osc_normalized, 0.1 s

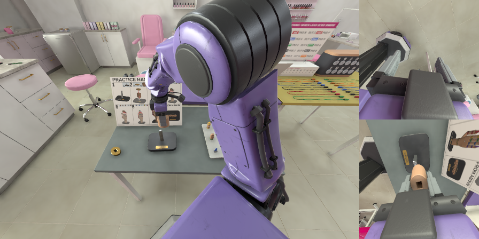R 470 -270 173, 0 -1 -100, 81 -58 0, 40. L 299 440 158, 0 0 -100, 99 12 0, 94. Head -42 45. Camera 111 -53 588, 53 -47 -71, -67 -74 0

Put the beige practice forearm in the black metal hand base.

[-0.001, 0.023, -0.018, -0.005, 0.011, -0.020, 0.35, 0.000, 0.000, 0.000, 0.000, 0.000, 0.000, -1.00, 0.000, 0.000]
